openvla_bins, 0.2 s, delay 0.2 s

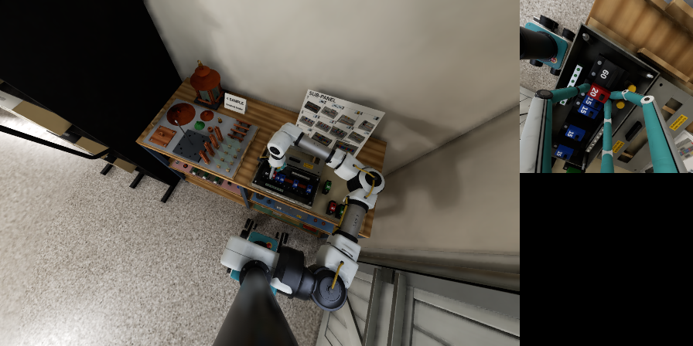R 84 -9 969, 2 37 93, 40 -86 33, 30, tips 0 -41 200, 9 8 200, -8 8 201. Base. Camera 989, 0 -37 -93

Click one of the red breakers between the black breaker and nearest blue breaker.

128 131 133 128 128 128 21 128 110 131 137 138 133 119 138 132 128 128 128
